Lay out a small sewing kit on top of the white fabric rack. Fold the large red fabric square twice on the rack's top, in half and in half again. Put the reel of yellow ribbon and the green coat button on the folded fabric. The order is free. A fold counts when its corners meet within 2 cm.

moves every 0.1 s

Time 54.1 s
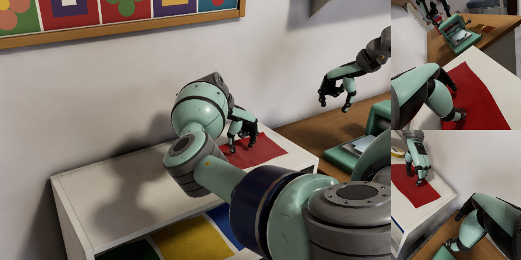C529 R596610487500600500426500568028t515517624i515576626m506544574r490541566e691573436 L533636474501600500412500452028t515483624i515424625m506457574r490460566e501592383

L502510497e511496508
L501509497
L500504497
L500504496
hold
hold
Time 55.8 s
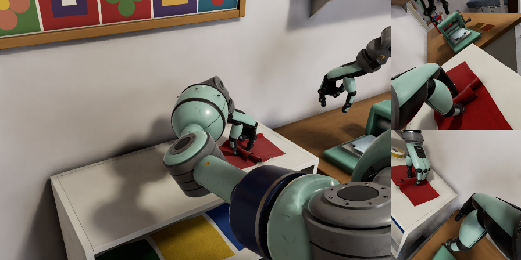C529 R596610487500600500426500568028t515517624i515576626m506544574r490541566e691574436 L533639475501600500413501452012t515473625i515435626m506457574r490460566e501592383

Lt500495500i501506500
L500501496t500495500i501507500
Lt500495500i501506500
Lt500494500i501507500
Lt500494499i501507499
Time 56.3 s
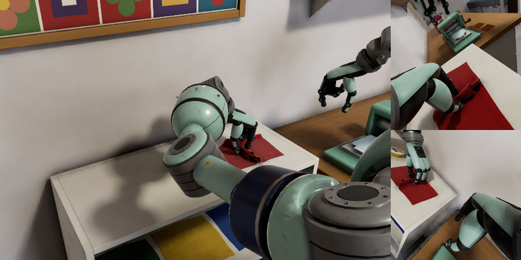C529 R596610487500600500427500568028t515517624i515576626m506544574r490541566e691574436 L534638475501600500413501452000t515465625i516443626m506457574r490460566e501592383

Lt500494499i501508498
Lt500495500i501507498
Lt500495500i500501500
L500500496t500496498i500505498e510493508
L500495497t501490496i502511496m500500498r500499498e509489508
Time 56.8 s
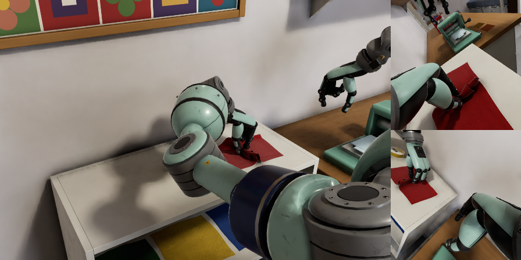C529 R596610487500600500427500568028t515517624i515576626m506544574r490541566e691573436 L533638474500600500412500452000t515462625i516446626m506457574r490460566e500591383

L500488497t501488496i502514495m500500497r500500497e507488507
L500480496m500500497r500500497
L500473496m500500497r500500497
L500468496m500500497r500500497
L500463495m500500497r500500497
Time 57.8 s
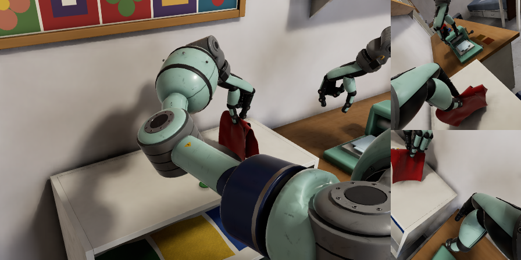C529 R596611487500600500426500568028t515517624i515576626m506544574r490541566e691574436 L528612468500600500413500451000t515462625i516448626m506456564r490458557e489579379

L484495478m500499498r500499499
L488497482m500499499r500499499
L492498487
L496499492
hold
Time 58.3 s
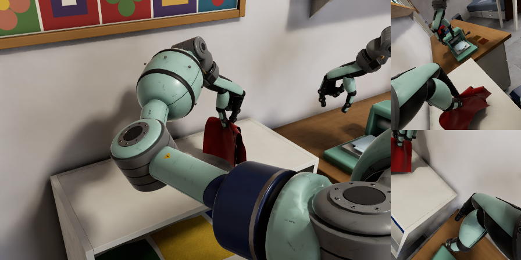C529 R596611487500600500427501568028t515517624i515576626m506544574r490541566e691574436 L521610460500600500413500451000t515462625i516448626m506455563r490457555e481580372

hold
hold
hold
hold
hold
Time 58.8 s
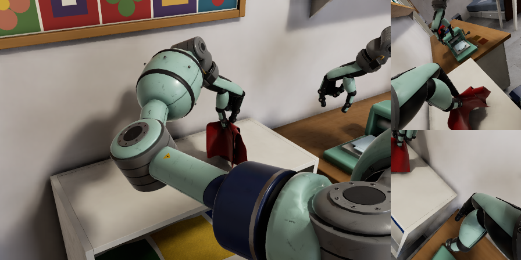C529 R596611487500600500427501568028t515517624i515576626m506544574r490541566e691574436 L521610460500600500413500451000t515462625i516448626m506455563r490457555e481580373

hold
hold
hold
hold
hold
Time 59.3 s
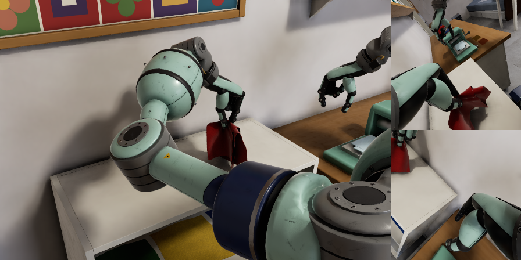C529 R596611487500600500427501568028t515517624i515576626m506544574r490541566e691574436 L521610460500600500413500451000t515462625i516448626m506455563r490457555e481580373

hold
hold
hold
hold
hold
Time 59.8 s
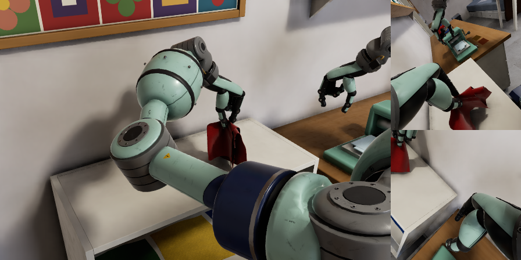C529 R596611487500600500427501568028t515517624i515576626m506544574r490541566e691574436 L521610460500600500413500451000t515462625i516448626m506455563r490457555e481580373

hold
hold
hold
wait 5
L505501500499500502500
L509503503498500505500
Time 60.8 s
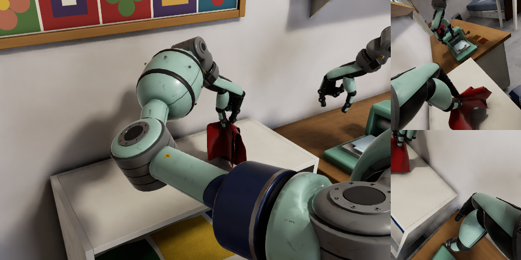C529 R596610487500600500427501568028t515517624i515576626m506544574r490541566e691574436 L522611460499600499413499451000t515462625i516448626m506455563r490457555e482580373

L513504505497500507500
L516506506496500508500
L518509508495500509500
L520510509494500510500
L520512508495500509500
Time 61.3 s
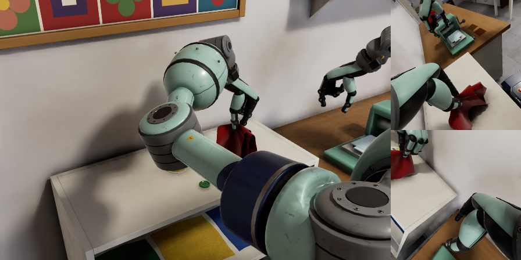C529 R596611487500600500427501568028t515517624i515576626m506544574r490541566e691574436 L529615465484598490414481452000t515462625i516448626m506455563r490457555e493576382

L520514507497500507500
L520517507e531499518
L520519507500500501500e529497515
L518519508e530498514
L518518507
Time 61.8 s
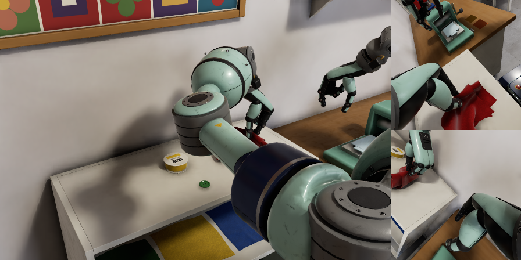C529 R596610487500600500427501568028t515517624i515576626m506544574r490541566e691573436 L539624470477596487416474453000t515462625i516448626m506455563r490457555e505574389

L516516505
L515514504
L514512503
L513510502500500500500
L511508501
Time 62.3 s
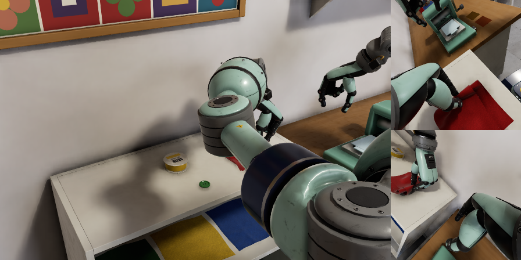C529 R596611487500600500427501568028t515517624i515576626m506544574r490541566e691574436 L548634475477596487416474453000t515462625i516448626m506455563r490457555e516578392

L509505499
L505502497
hold
hold
hold
hold
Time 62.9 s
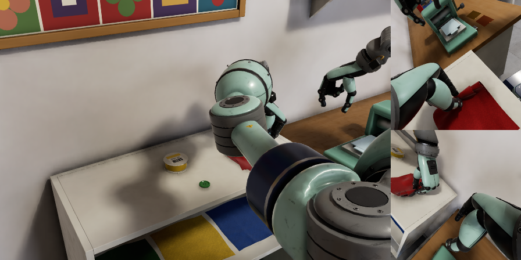C529 R596611487500600500426501568028t515517624i515576626m506544574r490541566e691574436 L550635476477597487416474453000t515462625i516448626m506455563r490457555e520578393

hold
L498494494501500499500
L496489493501500498500
L493485491502500498500
L491482491502500497500e489492496
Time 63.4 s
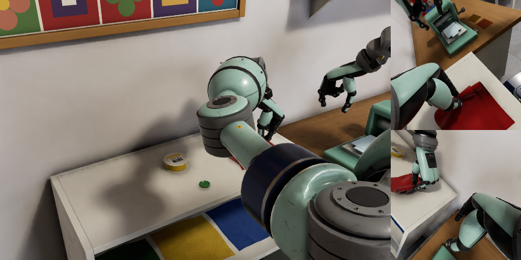C529 R596611487500600500426501568028t515517624i515576626m506544574r490541566e691574436 L548631474480597489415477453000t515462625i516448626m506455563r490457555e515578392

L490480491502500496500e488488496
L488480490502500496500
L487482489502500496500
L486483489502500496500
L486485490502500497500
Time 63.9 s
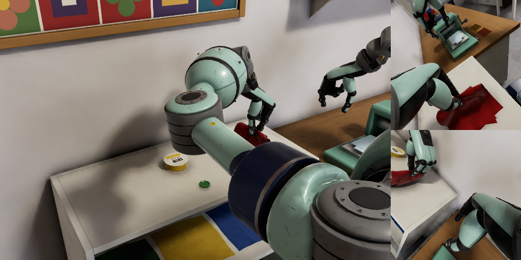C529 R596611487500600500426501568028t515517624i515576626m506544574r490541566e691573436 L541622471487599492413485452000t515462625i516448626m506455563r490457555e501573387

L487487490502500497500
L488488490502500497500
L488490491501499498500
L490492492501499498500
L494494494
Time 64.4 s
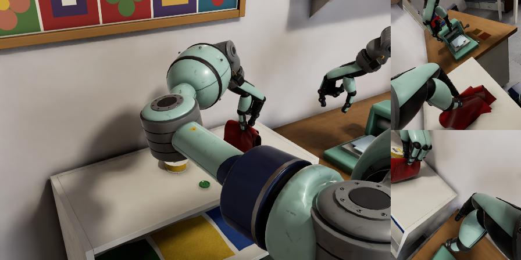C529 R596611487500600500427501568028t515517624i515576626m506544574r490541566e691573436 L534617467492600495413491451000t515462625i516448626m506455563r490457555e492573382

L497497496
L500498497
hold
hold
hold
L499497497
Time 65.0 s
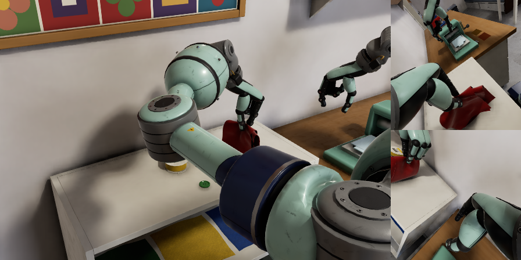C529 R596611487500600500427501568028t515517624i515576626m506544574r490541566e691573436 L533616467492600495413491451000t515462625i516448626m506455563r490457555e491573381

L498495496
L497494496
L497495496
L498496496
L500498497
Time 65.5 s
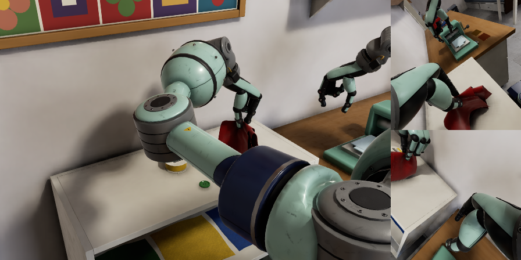C529 R596611487500600500427501568028t515517624i515576626m506544574r490541566e691573436 L532614466492600496413491451000t515462625i516448626m506455563r490457555e489572380

hold
hold
hold
hold
hold
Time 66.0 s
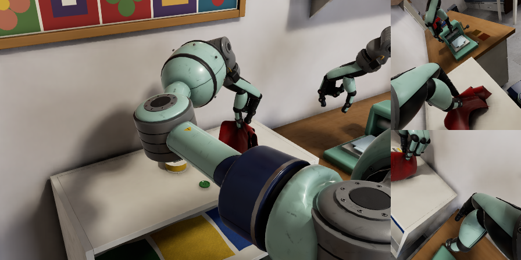C529 R596611487500600500426501568028t515517624i515576626m506544574r490541566e691573436 L532614466492600495413491451000t515462625i516448626m506455563r490457555e489572380

hold
hold
hold
hold
hold
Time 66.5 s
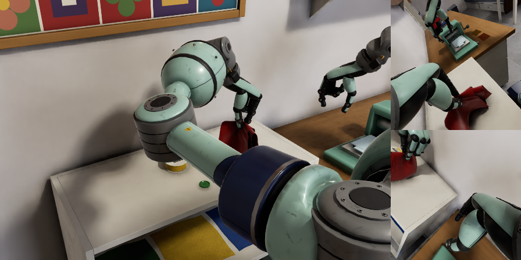C529 R596611487500600500427501568028t515517624i515576626m506544574r490541566e691573436 L532614466492600495413491451000t515462625i516448626m506455563r490457555e489572380

hold
hold
L499500495501500499500
L497502492
L495502491501500498500
L494501490501500498500
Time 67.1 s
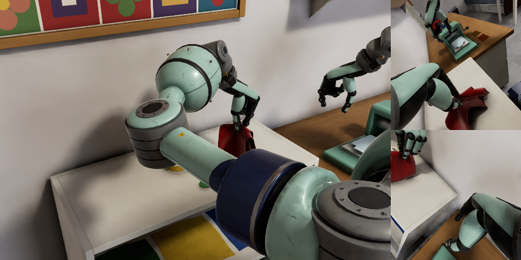C529 R596611487500600500426501568028t515517624i515576626m506544574r490541566e691573436 L530615464495600497413494451000t515462625i516448626m506455563r490457555e486573378

L493501490501500498500
L492500490501500498500
L492499489501500497500
L492499490501500497500e497504497
L493500491501500498500e498502498
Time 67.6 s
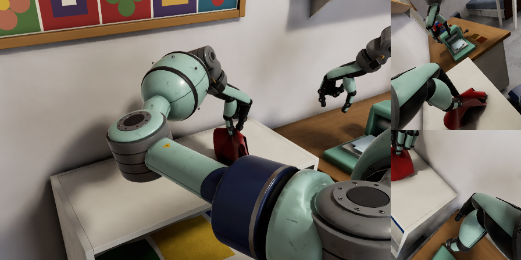C529 R596610487500600500426501568028t515517624i515576626m506544574r490541566e691573436 L526616459499600499413498451000t515462625i516448626m506455563r490457555e480576372

L495499493501500499500
L498499495
hold
hold
hold
L506500501500500502500
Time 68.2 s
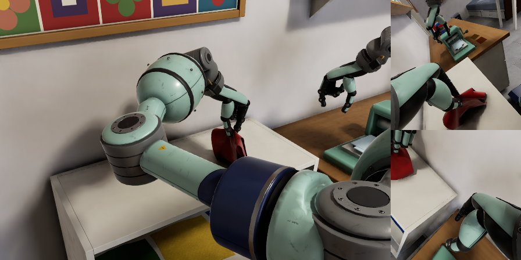C529 R596611487500600500427501568028t515517624i515576626m506544574r490541566e691573436 L524616458500600499413500451000t515462625i516448626m506455563r490457555e478576370

L513500505499500503500
L518501507497500504500
L521502508497500506500
L521503509497500507500
L520504508496500507500
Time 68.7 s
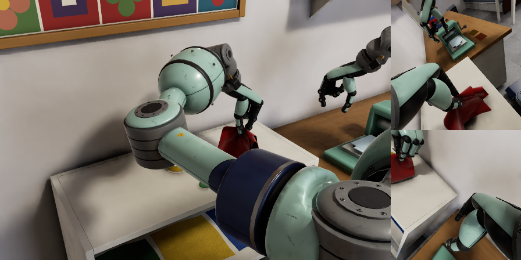C529 R596611487500600500427501568028t515517624i515576626m506544574r490541566e691573436 L533617463491599495413489452000t515462625i516448626m506455563r490457555e487573378

L520508507496500508500
L521511507496500509500
L520513507496500508500
L519514507498500505500
L518516506499500502500
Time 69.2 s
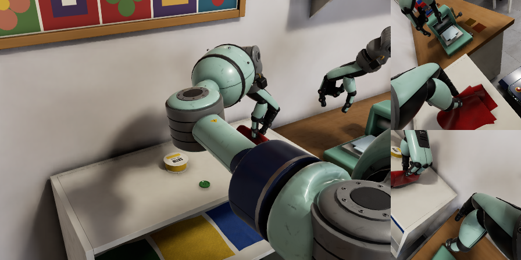C529 R596611487500600500427500568028t515517624i515576626m506544574r490541566e691573436 L543624467478597487416474453000t515462625i516448626m506455563r490457555e502572388

L518517506
L516515505
L515513504
L514512504
L513510503
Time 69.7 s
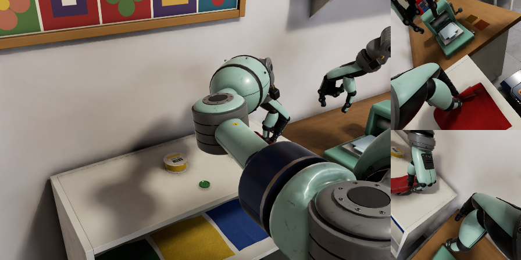C529 R596611487500600500427501568028t515517624i515576626m506544574r490541566e691573436 L551632471478597487416474453000t515462625i516448626m506455563r490457555e513576391

L511508502
L508505500
L505502498
hold
hold
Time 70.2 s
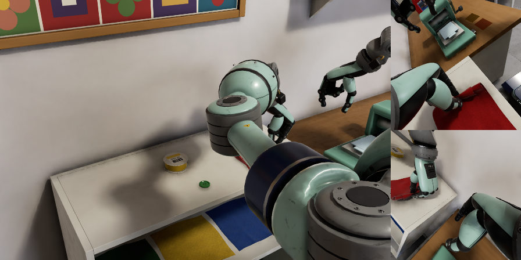C529 R596611487500600500427501568028t515517624i515576626m506544574r490541566e691573436 L555635474478597487416474453000t515462625i516448626m506455563r490457555e518578393

hold
hold
hold
L500499497
hold
L500498496
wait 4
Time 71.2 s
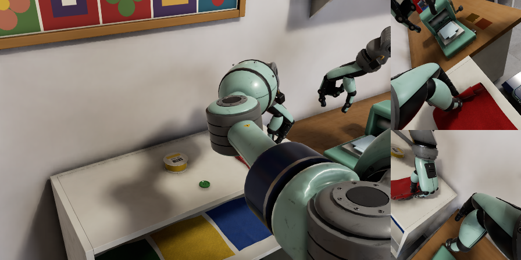C529 R596611487500600500427501568028t515517624i515576626m506544574r490541566e691573436 L555635474478597487416474453000t515462625i516448626m506455563r490457555e518578393

L503494497501500499500
L505489499502500497500
L506484500503500495500e507495501
L506481500504500494500
L504479500504500493500
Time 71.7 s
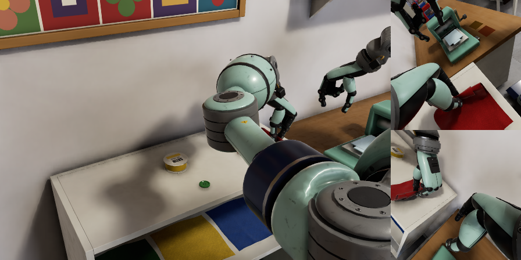C529 R596611487500600500427500568028t515517624i515576626m506544574r490541566e691573436 L557629475484598491414482452000t515462625i516448626m506455563r490457555e516575392

L502479498504500493500
L497479496504500493500e492494498
L493479494504500494500e488492496
L488482491504500495500e485497495
L486485489503500495500e484500493
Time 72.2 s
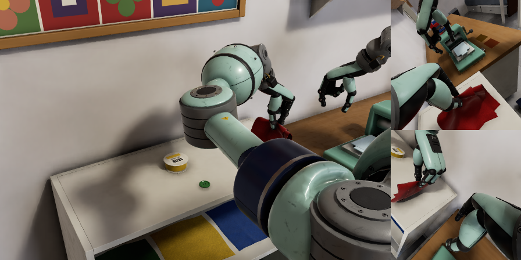C529 R596610487500600500426500568028t515517624i515576626m506544574r490541566e691573436 L555619474496600498412496452000t515462625i516448626m506455563r490457555e505572389

L485490488502499495500e484502492
L485494488
L484496488501500498500
L484498488501500498500
L485499488501500498500
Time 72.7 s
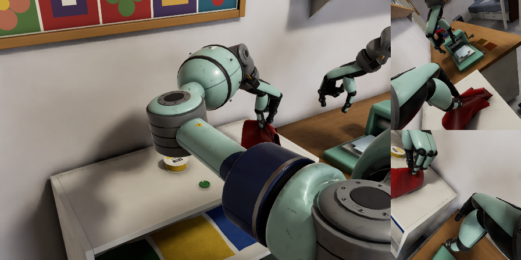C529 R596611487500600500426501568028t515517624i515576626m506544574r490541566e691573436 L546616469502600501413503451000t515462625i516448626m506455563r490457555e493572382

L485500489501500498500
L485500489501500497500
L486500489501500497500
L488501491501500498500
L492500493501500499500
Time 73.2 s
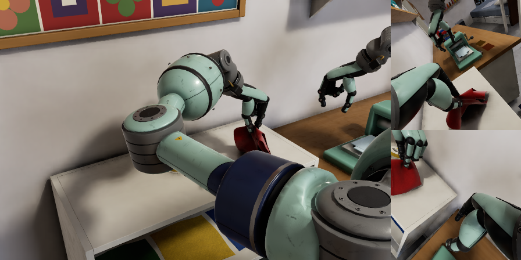C529 R596611487500600500427501568028t515517624i515576626m506544574r490541566e691573436 L538617465507600503413508451000t515462625i516448626m506455563r490457555e484575376

L496499495
hold
hold
hold
hold
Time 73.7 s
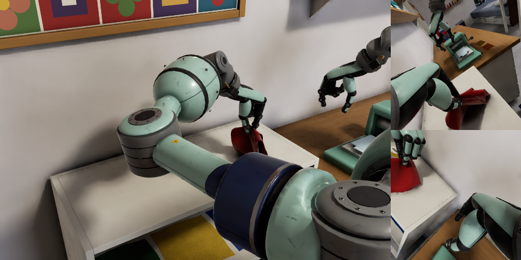C529 R596611487500600500427501568028t515517624i515576626m506544574r490541566e691573436 L537617464508600504413508451000t515462625i516448626m506455563r490457555e483576375

hold
L502499498
hold
hold
hold
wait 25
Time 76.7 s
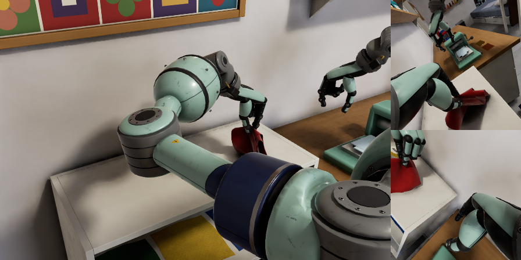C529 R596611487500600500427501568028t515517624i515576626m506544574r490541566e691573436 L537617464508600504413508451000t515462625i516448626m506455563r490457555e483576375

L494501497501500498500e503504502
L488502496502500497500
L484503495503500496500
L483504494503500495500
L482506493504500494500
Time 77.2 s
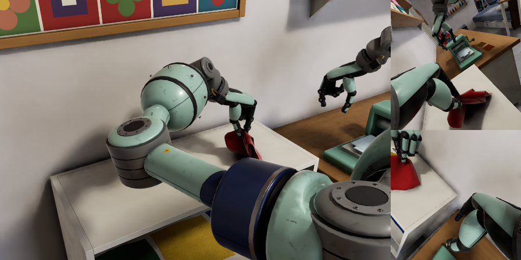C529 R596611487500600500426501568028t515517624i515576626m506544574r490541566e691573436 L531618463514599507414516452000t515462625i516448626m506455563r490457555e479579371

L482509492504500494500
L483512491503500495500
L484513491502500496500
L485515491
L486517491501500499500
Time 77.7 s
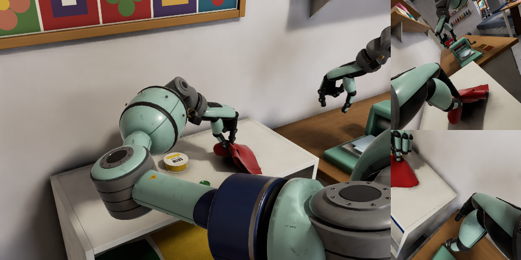C529 R596611487500600500427501568028t515517624i515576626m506544574r490541566e691573436 L521625459522597512415525453000t515462625i516448626m506455563r490457555e474588363

L488516491
L490514492e503506501
L490512492
L491510493500500501500
L493508493
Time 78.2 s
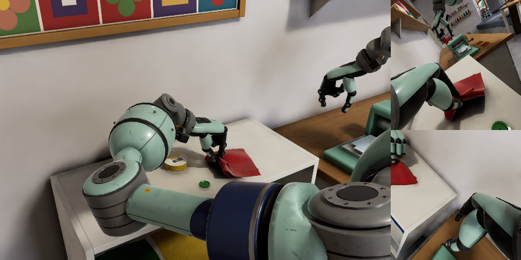C529 R596611487500600500427501568028t515517624i515576626m506544574r490541566e691574436 L515633456523597512416526453000t515462625i516448626m506455563r490457555e472591359

L494506494
L497503496
hold
hold
L500493498499500502500
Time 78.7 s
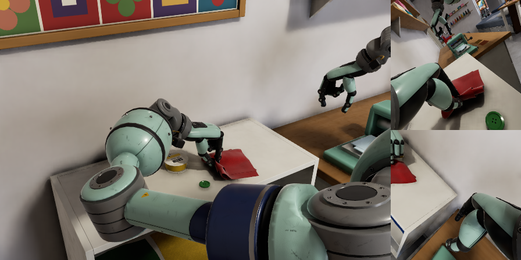C529 R596611487500600500427501568028t515517624i515576626m506544574r490541566e691574436 L513635455523597512416526453000t515462625i516448626m506455563r490457555e472592358

L498487498498500504500
L497482499497500505500
L497479499496500506500
L499477500496500507500
L502477502496500508500
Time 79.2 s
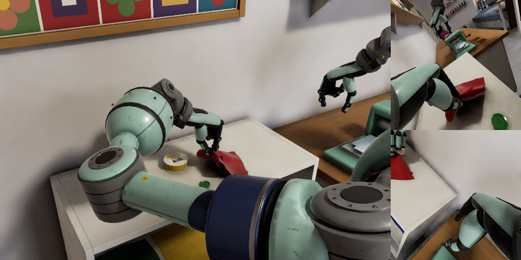C529 R596611487500600500427501568028t515517624i515576626m506544574r490541566e691574436 L511626455513599507413515452000t515462625i516448626m506455563r490457555e471584361

L506479504496500508500
L510481505496500507500
L515485507497500506500e519485525
L518489508497500506500e521485525
L520492508498500505500
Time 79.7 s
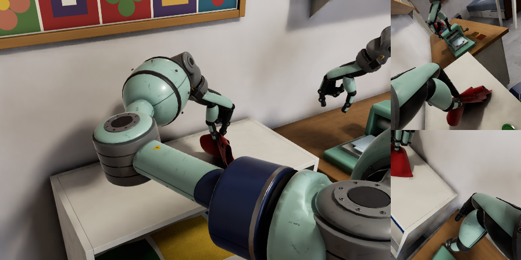C529 R596610487500600500427500568028t515517624i515576626m506544574r490541566e691573436 L516618459500600500412500452000t515462625i516448626m506455563r490457555e476574369

L522496508498500504500
L522499507498500503500
L522499507498500504500
L522500506498500505500
L523501505498500505500
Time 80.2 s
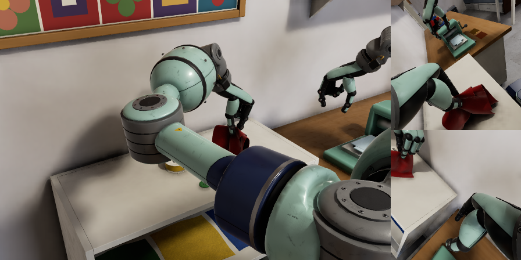C529 R596611487500600500427501568028t515517624i515576626m506544574r490541566e691573436 L528617463492600495413491452000t515462625i516448626m506455563r490457555e486570377

L522504505498500505500
L522505505497500506500
L521508505496500507500
L521510505496500508500
L520513506497500506500
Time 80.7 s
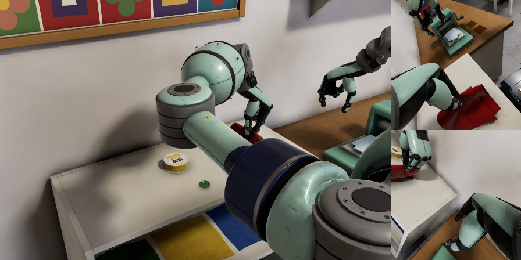C529 R596611487500600500427501568028t515517624i515576626m506544574r490541566e691573436 L539621467480597489415477453000t515462625i516448626m506455563r490457555e499569386

L518514506499500503500
L517515505
L516515505e529509511
L514513504
L512511503
